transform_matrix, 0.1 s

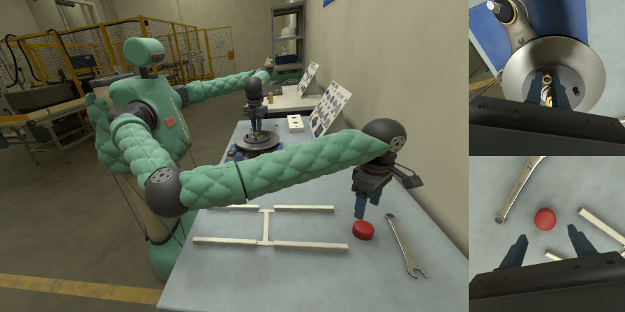R 939 -466 103, 0 0 -100, -67 -74 0, 72. L 584 8 160, 0 0 -100, 89 -46 0, 17. Base. Camera 729 -973 535, -24 86 -45, 97 21 -12
right matrix: 0.740 -0.673 -0.001 0.939 -0.673 -0.740 0.001 -0.466 -0.002 0.000 -1.000 0.103; gripper: 0.072
left matrix: 0.455 0.890 -0.003 0.584 0.890 -0.455 -0.001 0.008 -0.002 -0.003 -1.000 0.160; gripper: 0.017
base: 0.000 0.000 0.000

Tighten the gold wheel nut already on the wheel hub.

right matrix: 0.740 -0.673 -0.001 0.939 -0.673 -0.740 0.000 -0.466 -0.001 0.001 -1.000 0.103
left matrix: 0.524 0.852 -0.004 0.585 0.852 -0.524 0.001 0.008 -0.001 -0.004 -1.000 0.160; gripper: 0.014
